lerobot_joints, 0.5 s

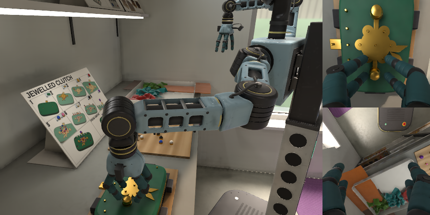R joints -1 140 24 114 -36 84 123, 365 -247 327, 0 0 -100, 0 100 0, 112, tips 19 -66 131, 19 66 131, -19 66 131, -19 -66 131. L joints 110 119 -103 71 -91 94 161, 172 700 79, 8 -15 -99, -88 -48 0, 29, tips 19 22 131, 19 -23 132, -19 -23 131, -19 23 131. Torso joints 629. Base. Camera -167 1001 476, 58 -73 -36, -78 -62 0
{"right_j1.pos": -1.1, "right_j2.pos": 140.2, "right_j3.pos": 23.8, "right_j4.pos": 114.4, "right_j5.pos": -36.5, "right_j6.pos": 84.3, "right_j7.pos": 123.4, "right_grip.pos": 100, "right_thumb_x.pos": 18.6, "right_thumb_y.pos": -65.8, "right_thumb_z.pos": 131.2, "right_index_x.pos": 18.6, "right_index_y.pos": 65.7, "right_index_z.pos": 131.2, "right_middle_x.pos": -18.6, "right_middle_y.pos": 65.7, "right_middle_z.pos": 131.2, "right_ring_x.pos": -18.6, "right_ring_y.pos": -65.7, "right_ring_z.pos": 131.2, "left_j1.pos": 109.6, "left_j2.pos": 119.2, "left_j3.pos": -102.6, "left_j4.pos": 70.5, "left_j5.pos": -91.0, "left_j6.pos": 94.3, "left_j7.pos": 161.4, "left_grip.pos": 26, "left_thumb_x.pos": 18.6, "left_thumb_y.pos": 22.5, "left_thumb_z.pos": 131.3, "left_index_x.pos": 18.6, "left_index_y.pos": -22.7, "left_index_z.pos": 131.5, "left_middle_x.pos": -18.6, "left_middle_y.pos": -23.0, "left_middle_z.pos": 131.0, "left_ring_x.pos": -18.6, "left_ring_y.pos": 23.0, "left_ring_z.pos": 131.0, "t1.pos": 629.4, "forward.pos": 0.0, "left.pos": 0.0, "turn_left.pos": 0.0}

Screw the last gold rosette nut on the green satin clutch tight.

{"right_j1.pos": -1.1, "right_j2.pos": 140.2, "right_j3.pos": 23.8, "right_j4.pos": 114.5, "right_j5.pos": -36.5, "right_j6.pos": 84.3, "right_j7.pos": 123.4, "right_grip.pos": 100, "right_thumb_x.pos": 18.6, "right_thumb_y.pos": -65.8, "right_thumb_z.pos": 131.2, "right_index_x.pos": 18.6, "right_index_y.pos": 65.7, "right_index_z.pos": 131.2, "right_middle_x.pos": -18.6, "right_middle_y.pos": 65.7, "right_middle_z.pos": 131.2, "right_ring_x.pos": -18.6, "right_ring_y.pos": -65.7, "right_ring_z.pos": 131.2, "left_j1.pos": 109.8, "left_j2.pos": 118.8, "left_j3.pos": -103.3, "left_j4.pos": 69.8, "left_j5.pos": -90.8, "left_j6.pos": 93.7, "left_j7.pos": 161.0, "left_grip.pos": 26, "left_thumb_x.pos": 18.6, "left_thumb_y.pos": 22.6, "left_thumb_z.pos": 131.6, "left_index_x.pos": 18.6, "left_index_y.pos": -22.7, "left_index_z.pos": 131.5, "left_middle_x.pos": -18.6, "left_middle_y.pos": -22.7, "left_middle_z.pos": 131.0, "left_ring_x.pos": -18.6, "left_ring_y.pos": 22.9, "left_ring_z.pos": 131.0, "t1.pos": 629.4, "forward.pos": -0.1, "left.pos": 0.1, "turn_left.pos": 0.0}
